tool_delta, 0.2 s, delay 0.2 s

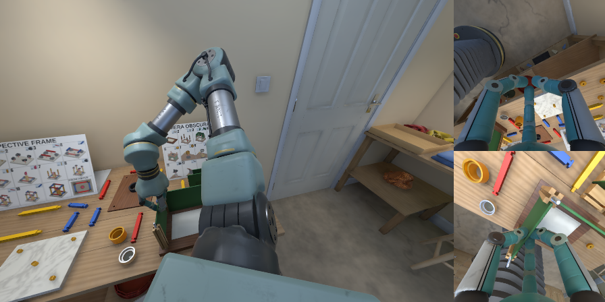R -234 462 320, -4 100 -5, 96 5 27, 1, tips 0 -10 147, 5 5 146, -6 5 145. L -576 439 -77, 1 100 0, -97 1 -26, 8, tips 0 13 144, 10 -6 143, -10 -6 143. Base. Head -80 35. Camera 621, 0 58 82, 100 0 0

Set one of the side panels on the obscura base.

R500500513500500500505t500497500i503502500m497502500 L499501501499500501512t500505502i506497503m494497503 B500500500
